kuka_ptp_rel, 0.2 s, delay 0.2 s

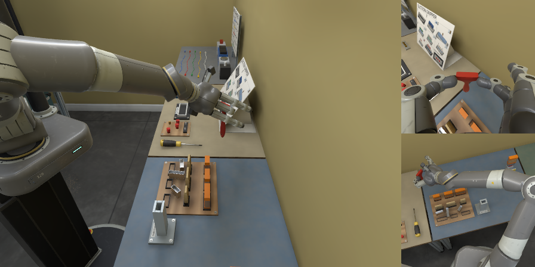R joints 25 54 78 121 67 -20 -20, 513 464 296, 31 76 -58, 93 -38 0, 39, tips 0 -34 158, 30 95 176, 0 28 161, -30 95 176. Torso joints 855. Base. Camera 770 -251 721, -36 73 -59, 90 44 0

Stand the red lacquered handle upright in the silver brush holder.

PTP_REL {A1 0.03, A2 0.04, A3 -0.07, A4 -0.03, A5 -0.06, A6 0.08, A7 -0.07}
GRIP(23.9)
SET_base({forward -42.6, left 2.6, turn_left -7.15})
